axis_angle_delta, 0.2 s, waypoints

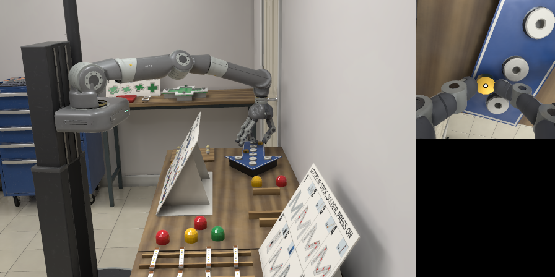R 670 456 70, -3 -1 -100, -92 -40 3, 19, tips 0 -22 175, 30 100 175, 0 20 177, -30 99 175. Base. Camera 873 -1678 700, -20 94 -28, 98 20 -3

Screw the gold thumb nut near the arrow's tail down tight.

position: 0.0 -0.1 0.1; rotation: -0.36 0.38 -0.85 0.4; gripper: 2.0; thumb: 0.0 -0.2 0.0; index: 0.0 0.0 0.0; middle: 0.0 0.2 0.0; ring: 0.0 0.0 0.0
base: 0.1 0.0 0.0
